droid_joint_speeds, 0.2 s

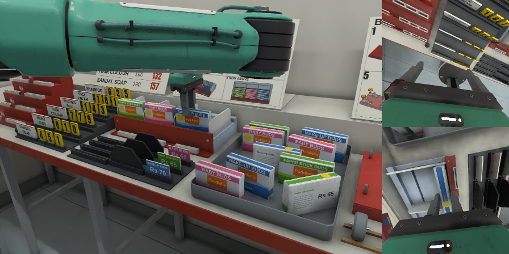R joints 77 57 -83 100 -98 88 -34, 592 -335 943, 0 0 -100, -98 22 0, 27. L joints 76 45 -57 107 87 -115 58, 557 249 1102, 0 0 -100, 0 -100 0, 110. Torso joints 658. Base. Camera -194 -627 1226, 87 32 -38, 33 -94 -5

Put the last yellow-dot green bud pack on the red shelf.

[0.06, 0.01, 0.03, 0.02, 0.05, 0.08, 0.01, 0.76, 0.00, 0.00, 0.00, 0.00, 0.00, 0.00, 0.00, 0.00, 0.000, 0.000, 0.000, 0.00]
